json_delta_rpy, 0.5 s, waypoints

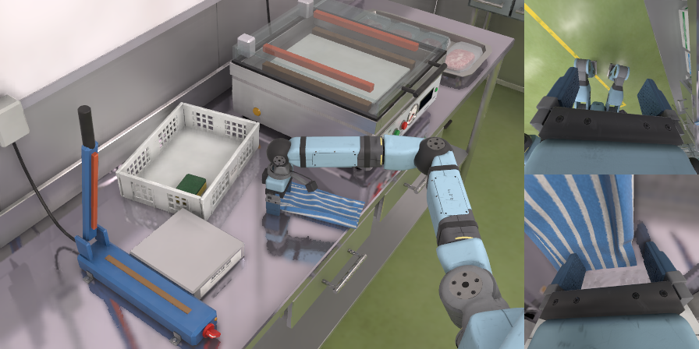R 367 -815 865, 0 1 -100, 47 88 1, 94. L 575 -14 1031, 0 0 -100, 0 -100 0, 94. Camera 609 420 2071, -11 -74 -66, -99 15 1

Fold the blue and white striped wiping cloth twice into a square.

{"right": {"position": {"x": 0.0, "y": 0.0, "z": -2.2}}}
